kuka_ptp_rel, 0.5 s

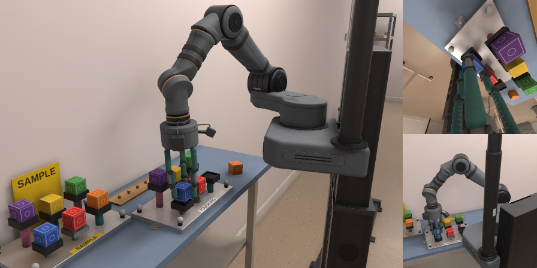R joints 38 -98 42 98 -10 50 -32, 360 236 89, -6 -3 -100, 97 -23 -5, 47. Torso joints 794. Base. Camera 46 1133 543, 27 -92 -29, -96 -28 0

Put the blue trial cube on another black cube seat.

PTP_REL {A1 -0.27, A2 0.42, A3 1.06, A4 -0.36, A5 0.17, A6 -0.27, A7 0.36}
GRIP(37.1)
